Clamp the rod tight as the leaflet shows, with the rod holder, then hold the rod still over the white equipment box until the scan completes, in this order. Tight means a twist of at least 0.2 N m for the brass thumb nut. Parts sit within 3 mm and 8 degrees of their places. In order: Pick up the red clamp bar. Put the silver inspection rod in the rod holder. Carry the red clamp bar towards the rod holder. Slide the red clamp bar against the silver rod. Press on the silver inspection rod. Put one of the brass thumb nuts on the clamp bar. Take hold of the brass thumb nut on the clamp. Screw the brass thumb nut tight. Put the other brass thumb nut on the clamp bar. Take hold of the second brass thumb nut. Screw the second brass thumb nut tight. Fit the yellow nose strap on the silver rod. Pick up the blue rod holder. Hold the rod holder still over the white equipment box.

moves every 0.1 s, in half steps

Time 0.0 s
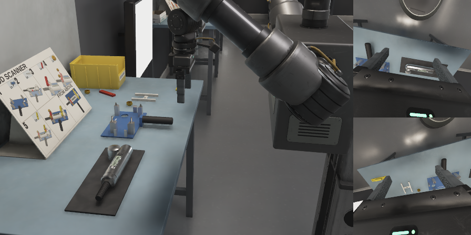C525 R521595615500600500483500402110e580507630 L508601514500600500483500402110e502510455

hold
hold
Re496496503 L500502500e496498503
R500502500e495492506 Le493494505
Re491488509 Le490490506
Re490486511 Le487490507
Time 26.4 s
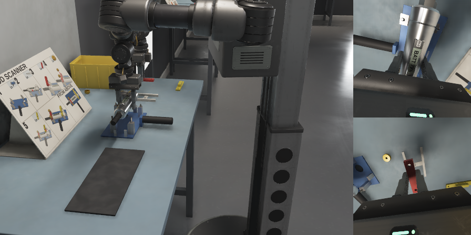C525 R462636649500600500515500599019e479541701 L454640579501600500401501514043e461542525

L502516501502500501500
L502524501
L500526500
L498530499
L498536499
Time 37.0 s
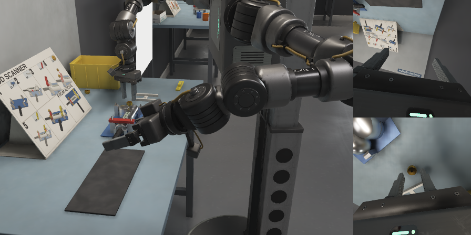C525 R449653631500600501412500547040e462546678 L473592434421546540455500411110e591554418

R501538498e504542505
R500524500e505534507 Le502504501
R502512501e504518506
Re500508500
hold
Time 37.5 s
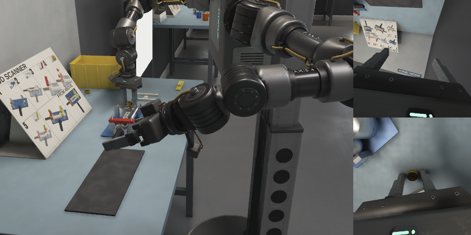C525 R450658631500600500412500547040e462553678 L473592434421546540455500411110e591554418

R500500500500500500460
hold
hold
hold
R500498500
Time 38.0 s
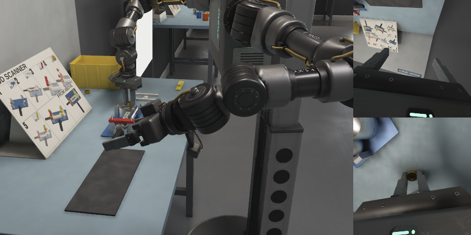C525 R450658630500600500412500547023e462553678 L473592434421546540455500411110e591554418

R499488502
R501474503
R502456501
R501446498
R501452498
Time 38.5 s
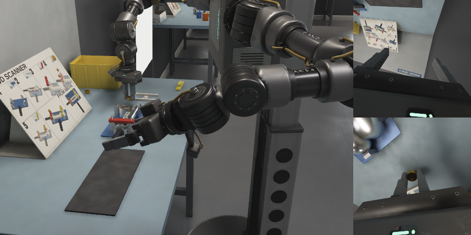C525 R450651631500600500412500547023e463548680 L473592434421546540455500411110e591554418

R501468498
hold
R500496500
hold
hold
R500486496500498500500
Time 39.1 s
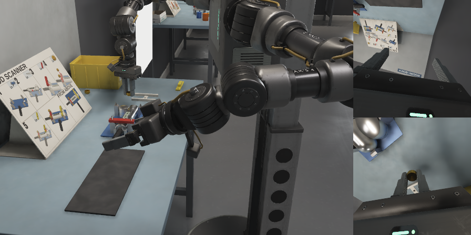C525 R450647630500600500412501547023e463545680 L473592434421546540455500411110e591554418

R499476488500490500500
R495474461500472500500
R493478431500450500500
R488482400500430500500
R487484381499418502500e460480385
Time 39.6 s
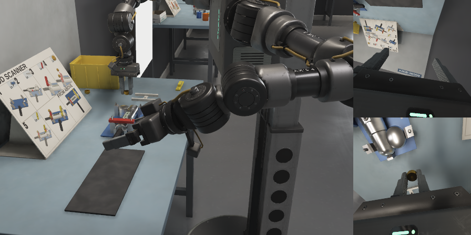C525 R448641618500600500401500517023e458541669 L473592435421546540455500411110e591554418

R486484374499412502500
R486482374499412502500
R489484373500410500500
R489482373500410500500
R489482376499412502500
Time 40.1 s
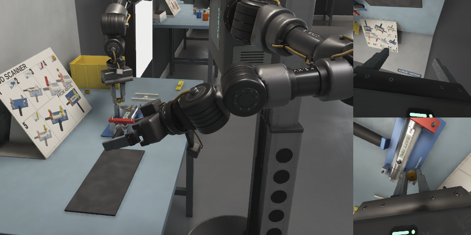C525 R445637586500600500418500443023e452536638 L473592434421546540455500411110e591553418

R488484382499416502500
R490486401499428502500
R492492424500446500500
R496504455500466500500
R497514480497484501500
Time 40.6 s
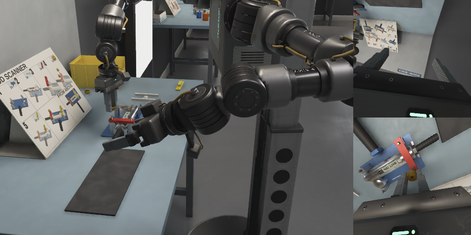C525 R443635563500600500460500408023e454534615 L473593434421546540455500411110e591553418

R500514496497494501500
hold
hold
R500498500
hold
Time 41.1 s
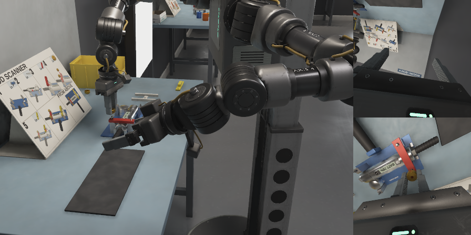C525 R443637563500600499463499407023e454535614 L473592434421546540455500411110e591553418

R499502502
R499510502503500499500
R501516503
R500518500
R500518500
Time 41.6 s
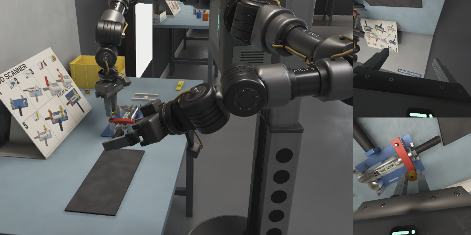C525 R443640563500600500463500407023e454537613 L473592434421546540455500411110e591553418

R500520500
R500516500
hold
hold
hold
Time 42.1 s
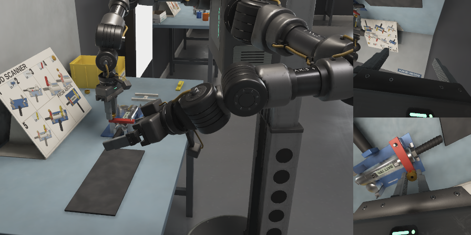C525 R443642563500600501463501407023e454539612 L473592434421546540455500411110e591553418

R500504500498548499500
R500504500498594499500
R500504500498620499500
R498504499500622500500
R498504499500624500500
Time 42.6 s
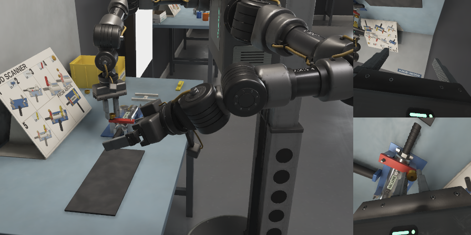C525 R443642563500600501411501455023e454544615 L473592434421546540455500411110e591553418

R498504499499622502500
R498504499499622502500e499512506
R498504499500624500500e499508502
R498504499500622500500e500502500
R498504499500622500500e499506502
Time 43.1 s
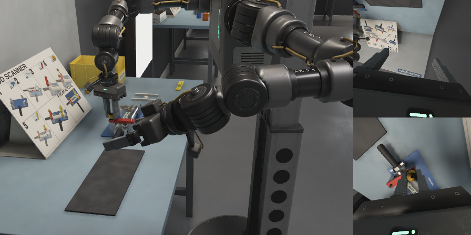C525 R443642563501600500417500556023e453548617 L473592434421546541455500411110e591554418

R498504499500622500500e500500500
R498504499500624500500e501504503
R497504501500622500500e499502502
R497504501500622500500e498500499
R497504501500622500500e498504499
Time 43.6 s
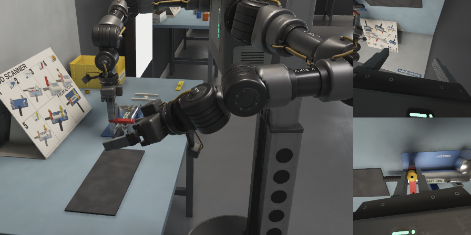C525 R443642563500600499507500600023e453548617 L473592434421545540455500411110e591554418

R498504499500624500500e499500497
R497504501500622500500e500504500
R497504501500622500500e501502498 Le502506501
R497504501500622500500e500502500
R497504501500624500500e500502500
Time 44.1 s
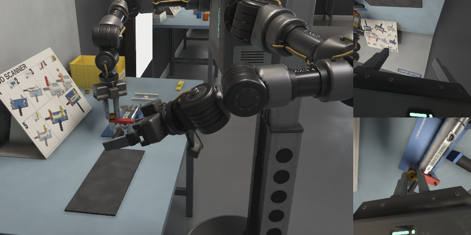C525 R443642563500600499591500543023e453548617 L473592434421545540455500411110e591554418

R500504500500624500500e498498495
R500504500500622500500e499504497
R500504500500622500500e499504497
R500504500500622500500e500508500
R500504500500622500500e500500496
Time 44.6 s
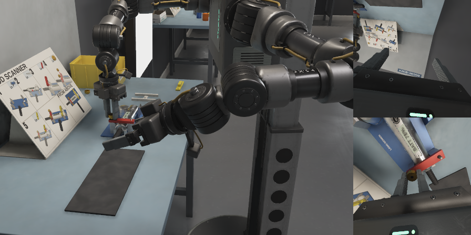C525 R443642563499600500581501442023e453548617 L473592434421546540455500411110e591555418

R500502500500616500500e501504498
R500502500500576500500
hold
hold
hold
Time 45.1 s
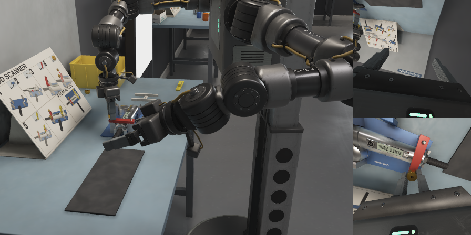C525 R443642563499600500539501408023e453549617 L473592434421546540455500411110e591554418

R500502500500500500515
R500502500500500500509
hold
R500502500
R500500500500474500500
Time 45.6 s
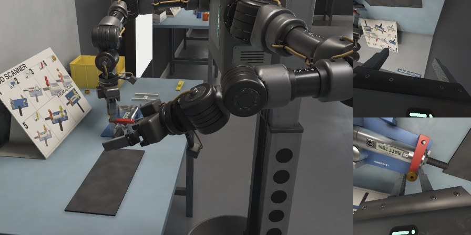C525 R442643563499600500540501408032e453549617 L473592434421546540455500411110e591554418

R500500500500430500500
R500498500500394500500
R500498500500382500500e501466489
R500500500500380500500e502462487
R499498502500380500500e504464488
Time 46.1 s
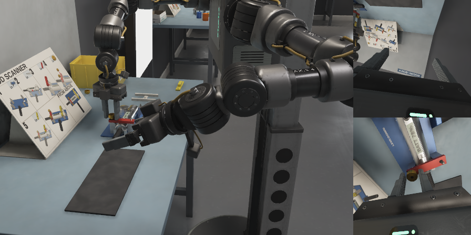C525 R442643562499600500597501477032e454543615 L473592434421546540455500411110e591554418

R499498502500378500500e505468487
R500498500500380500500e506468483
R500498500500378500500e507468481
R502502501500378500500e504484493
R500500500500380500500e501496498
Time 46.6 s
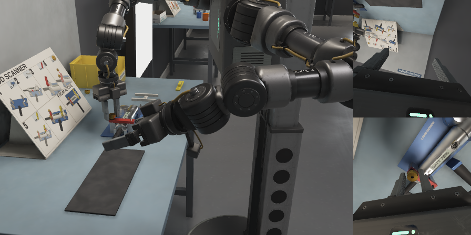C525 R443642562500600500568500574032e455536611 L473592434421546540455500411110e591555418

R499500502500378500500e500500500
R499500502500380500500e499502502
R502500501500378500500e499504502
R502500501500380500500e500502500
R500498500500378500500e500500500
